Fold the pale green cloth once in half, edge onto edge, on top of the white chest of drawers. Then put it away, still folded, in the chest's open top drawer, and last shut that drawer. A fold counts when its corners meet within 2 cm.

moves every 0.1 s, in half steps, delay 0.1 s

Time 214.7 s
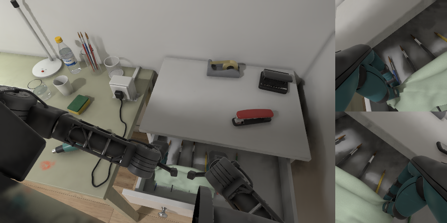C554 R533681311498600491522509597000t515533624i519547624m504546625r487547622e569599215 L489679321497600491478490403000t515463625i522448626m504451626r487453622e402593320

R507540531522500496500 L507538531522500496500
R507536523517500495500 L505536524517500495500
R505530517513500496500 L502532514512500497500
R503526510510500497500 L501526510510500497500
R502522506508500498500 L504522505510500497500
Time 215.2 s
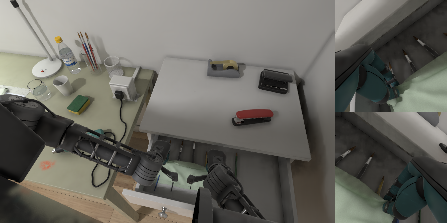C554 R535690318502600507522493597000t515533624i519547624m504546625r488547622e561604215 L491688328501600506478506403000t515462625i522448626m504451626r487453622e406597316

R501514502 L501514502
R500506500502500499500
R501500502
hold
hold
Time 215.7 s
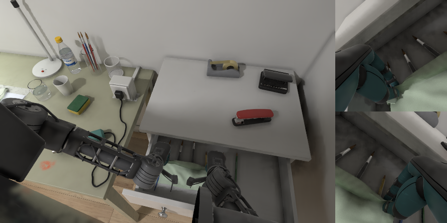C554 R535693319502599510522490597000t515533624i519547624m504546625r488547621e558606215 L491691329502600510478510403000t515462625i522448626m504451626r487453622e408598314

Rm501497498 Lm500505497
Rt501508497i501499499m500503499r499506501 Lt501491496i499504498m500499498r500495500
Rt500499499i502512501m500510499r499514501 Lt500504499i500490501m500489500r500487500
Rt500492501i501520502m500521501r500516500 Lt500513500i500485500m500485500r499479500
Rt500489501i500516500m500517500r500518500 Lt500516501i500484500m500481500r500483500
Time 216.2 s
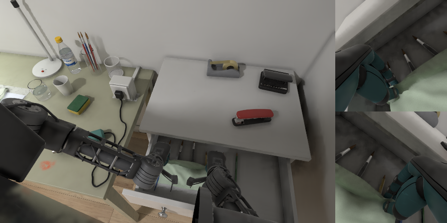C554 R535693319502599510522490597010t515532623i521557626m504556625r487559622e558605215 L491691329502600510478510403009t515465624i521440626m504442626r487440622e408598314

Rt500492501i500512500m500513501r501511499 Lt500511501i500490499m500488500
Lt500504500m500494500
Lm500499500
Lr500499500
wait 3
R500498500 L500498500
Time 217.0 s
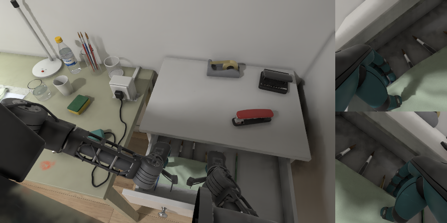C554 R535693319502599510522490597030t515524624i521569626m504569626r488570621e558605215 L491691329502600510478510403030t515476624i521430625m504431625r487430622e408598314

R500496500 L500496500
R500496500 L501496502
R500494500 L500494500
R500490500 L500492500
R499478498 L499480498e495490512
